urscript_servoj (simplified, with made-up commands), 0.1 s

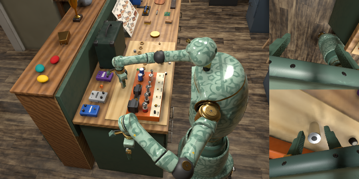R joints 80 18 -54 54 99 -123 -149, 646 -207 857, 0 0 -100, 63 -78 0, 48. L joints 112 74 -81 108 151 -138 88, 440 400 1043, 0 0 -100, 0 -100 0, 110. Torso joints 255. Base. Camera 245 950 2079, 18 -66 -73, -98 -18 -8
right: servoj([1.3882, 0.3115, -0.9497, 0.9456, 1.7223, -2.1455, -2.6044])
right: rq_move(143)
left: servoj([1.9627, 1.2946, -1.4165, 1.8822, 2.6429, -2.4003, 1.5282])
left: rq_move(0)
set_torso([0.255])
set_base([0.000, 0.000, 0.0000])

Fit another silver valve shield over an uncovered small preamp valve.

right: servoj([1.3872, 0.3138, -0.9450, 0.9457, 1.7233, -2.1403, -2.6105])
right: rq_move(220)
set_base([0.000, 0.000, 0.0001])
